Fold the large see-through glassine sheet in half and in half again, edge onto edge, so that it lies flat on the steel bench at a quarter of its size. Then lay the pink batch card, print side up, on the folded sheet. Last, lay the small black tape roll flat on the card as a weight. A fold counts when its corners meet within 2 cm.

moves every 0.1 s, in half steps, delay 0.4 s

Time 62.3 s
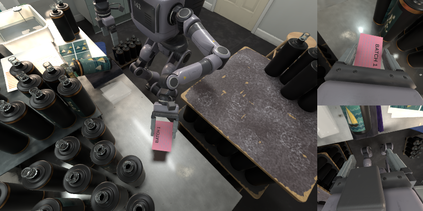C558 R441631439501600500436500577094e413578506 L511646309491567426401500512075e574616390

L430502588502526501500e491496495
L432502589500526500500
L432502589500526500500
L432502589500526500500
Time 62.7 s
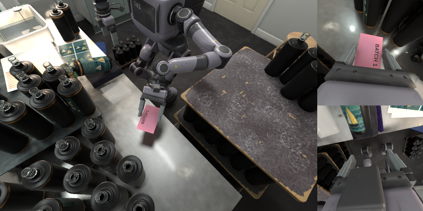C558 R441631439501600500436500577094e413578506 L496646328478567429405500530075e576616391

L432500589500526500500
L434500589501524498500
L434500589502524501500
L433500588502526501500
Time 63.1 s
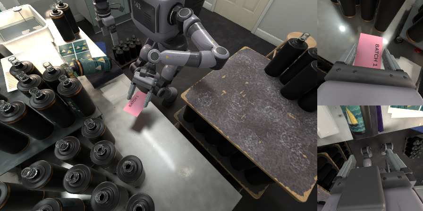C558 R441632439501600500436500577094e413578506 L481646348464567435412500548075e573616390

L436500585500524500500
L443502575500522500500
L457518551500516500500
L473534526500508500500
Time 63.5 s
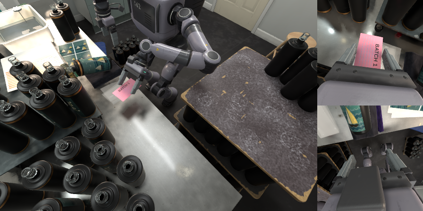C558 R441632439501600500436500577094e413578506 L466646368452567443423499564075e563620387

L482538506
L489534495
L492532493
L492530493
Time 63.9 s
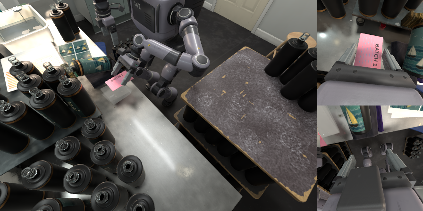C558 R441631439501600500436500577094e413578506 L455649381445567450432500574075e552623384

L492530493
L492532493
L493530496
L495528497
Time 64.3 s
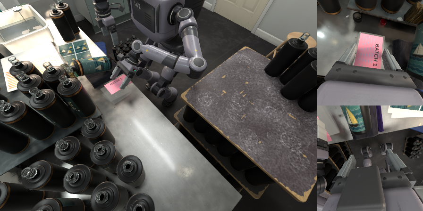C558 R441631439501600500436500577094e413578506 L453656381445567450433500574075e550627385

L497526498
L498526496
L498524496
L498520499
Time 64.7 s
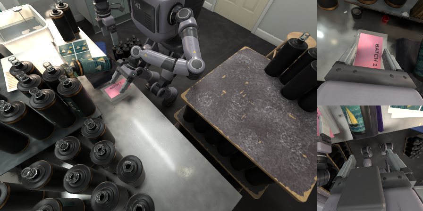C558 R441632439501600500436500577094e413578506 L451663380445567450433500574075e549629385

L500512500
L500504500
hold
hold
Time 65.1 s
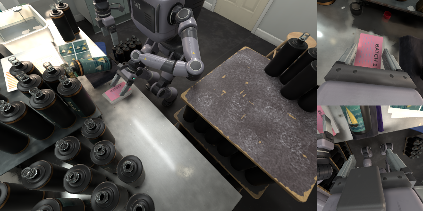C558 R441632439501600500436500577094e413578506 L450669379445567450433500574075e549632386

hold
hold
hold
hold
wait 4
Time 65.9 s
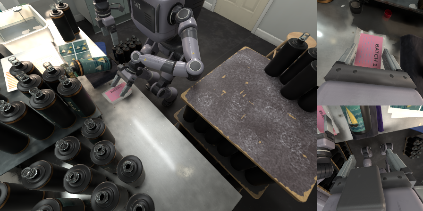C558 R441632439501600500436500577094e413578506 L450670379445567450433500574075e549632386

hold
hold
hold
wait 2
L500502500500500500513
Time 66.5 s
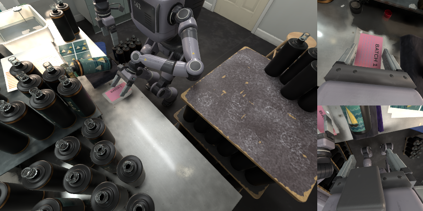C558 R441632439501600500436500577094e413578506 L450670379445567450433500574075e549632386

hold
hold
L500500500
hold
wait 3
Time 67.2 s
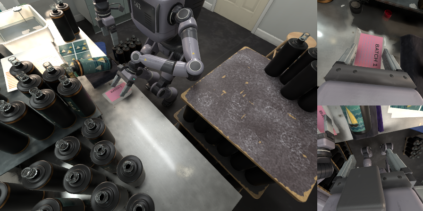C558 R441632439501600500436500577094e413578506 L450670379445567450433500574087e549632386

hold
hold
L500492500
L500474500e501480494
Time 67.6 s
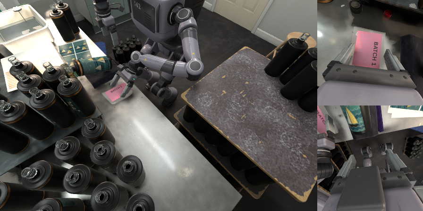C558 R441632439501600500436500577094e413578506 L450670379445567450433500574088e549632386

L502456501e500474493
L503446502e501478494
L505440499500502500500
L510434487498506503500
L514442469496510507494
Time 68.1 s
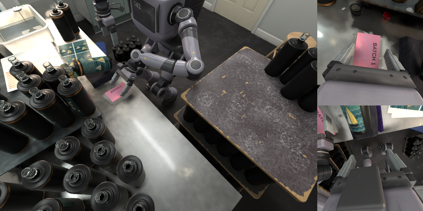C558 R441631439501600500436500577094e413578506 L450666379445567450433500574088e549630386

L518472436492518514500
L521498412490524517490
L524506402489526519500
L517508407489524519500
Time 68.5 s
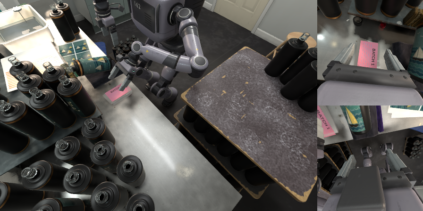C558 R441632439501600500436500577094e413578506 L452652377442565451435499576088e551625385

L501516421489518514500
L487522441492510509500
L474524466497504505500
L475520483499502502497
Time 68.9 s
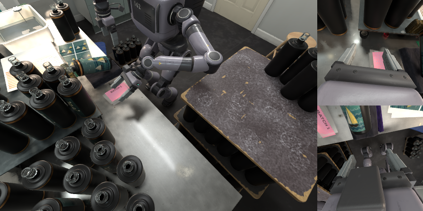C558 R441631439501600500436500577094e413578506 L457651358427554458449499586078e567621388

L487512494
hold
hold
hold
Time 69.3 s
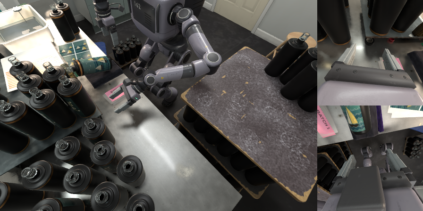C558 R441632439501600500436500577094e413578506 L453655347421547461456500590078e566622388

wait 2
L484518488
L471536475500500500503
L464548471
L463546468500502500500
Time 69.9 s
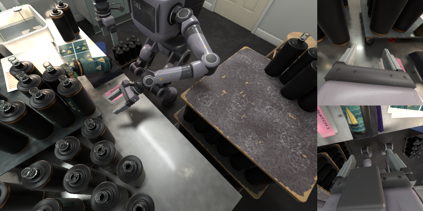C558 R441632439501600500436500577094e413578506 L453656347421547461456500590075e565623387

L464538474
L466524479
L467514482
L465508484
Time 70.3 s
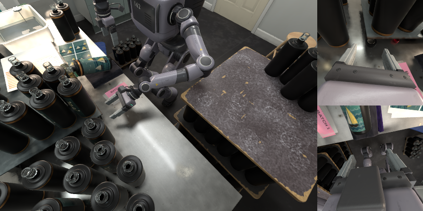C558 R441632439501600500436500577094e413578506 L447663343421547461456500590075e558627386

L464506485
L464506485
L467506485
L471506487
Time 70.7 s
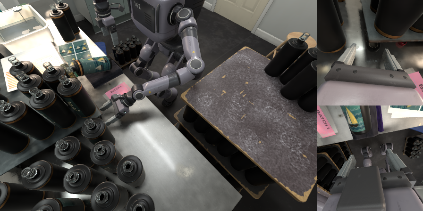C558 R441631439500600500436500577094e413578506 L439669337420547462457500590078e548629385

L482502491
hold
hold
hold
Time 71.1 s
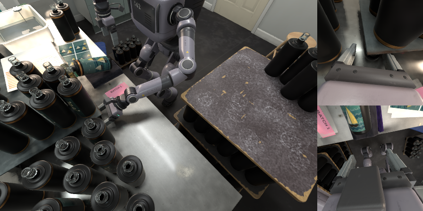C558 R441632439501600500436500577094e413578506 L432671334420547462457500590078e539630385

L500500500500500500460
L500500500500500500460
L500500500500500500460
hold
L500500500500500500470
hold
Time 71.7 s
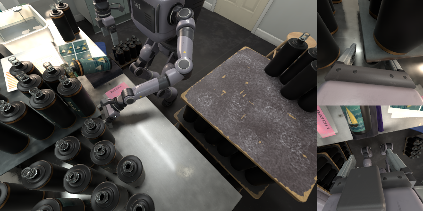C558 R441632439501600500436500577094e413578506 L430671333420547462457500590078e536630385

hold
hold
L511496505
L528490512
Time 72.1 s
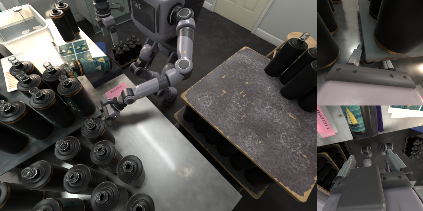C558 R441632439501600500436500577094e413578506 L430671333420547462457500590047e536630385

L544484520
L554482526
L559474529
L559462529
L551456540
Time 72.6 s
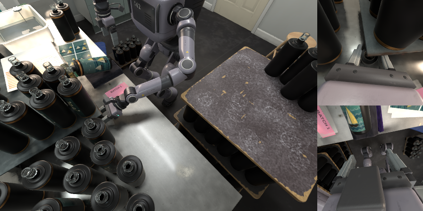C558 R441632439501600500436500577094e413578506 L434669335421547462457500590047e540629385

L536462560
L522476579
L508490591
L499498598
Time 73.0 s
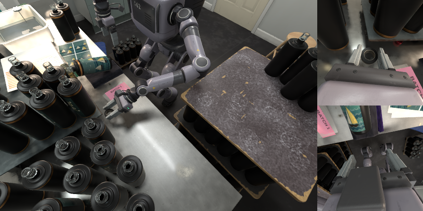C558 R441632439501600500436500577094e413578506 L446662341421547462456500590047e555627386

L496500598502500501500
L498506588
L498516569
L498528546
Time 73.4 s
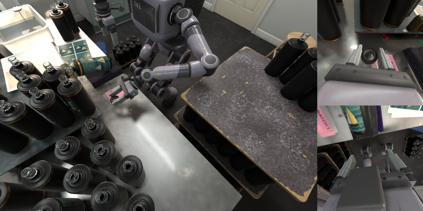C558 R441632439501600500436500577094e413578506 L450658359420547462457500590047e564625388

L498540522
L500540504
L500532500
L500520500
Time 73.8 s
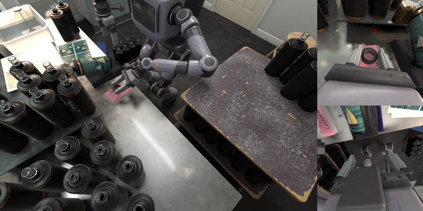C558 R441632439501600500436500577094e413578506 L450660376420547462457500590047e565628389

L500510500
hold
hold
hold
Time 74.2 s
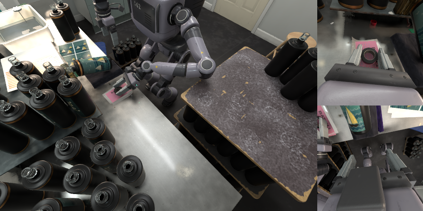C558 R441632439501600500436500577094e413578506 L450668378420547462457500590047e564632389

hold
hold
hold
hold
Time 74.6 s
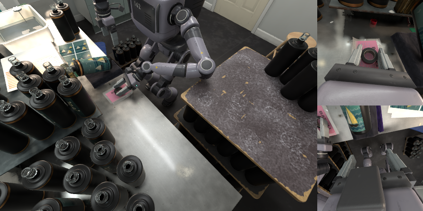C558 R441632439501600500436500577094e413578506 L450668378420547462457500590047e564633389

hold
L500500500500500500525
hold
hold
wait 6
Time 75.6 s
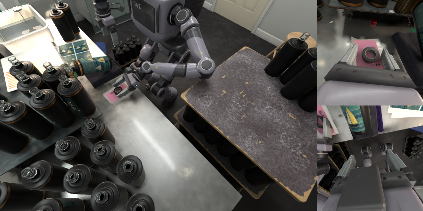C558 R441632439501600500436500577094e413578506 L450668378420547462457500590072e564633389

L502486501
L503464502
L509450501
L516446496
L534448486
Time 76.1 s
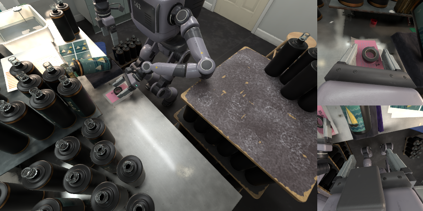C558 R441632439501600500436500577094e413578506 L450668378420547462457500590072e564633389

L554452477
L567452471
L571450468
L567454471
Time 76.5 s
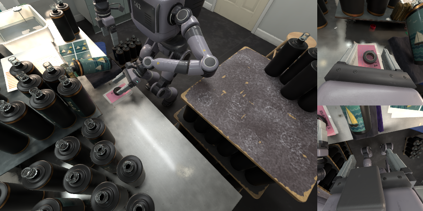C558 R441632439501600500436500577094e413578506 L452659378420547462457500590072e566628389

L559458473
L547468477
L534476483
L520486491
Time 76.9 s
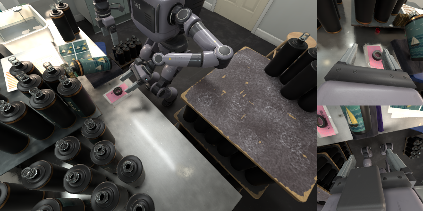C558 R441632439501600500436500577094e413578506 L466648372420547462457500590072e581616394

hold
hold
hold
hold
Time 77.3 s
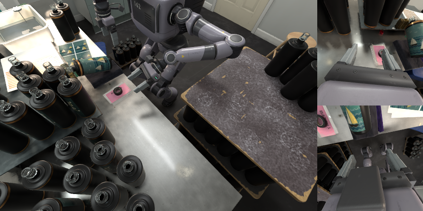C558 R441632439501600500436500577094e413578506 L476640367420547462457500590072e590608401

L481512493506496490460
L461526488512490479460
L443536486518488471460
L433540483521484466500
L429542482523482462460e361548444
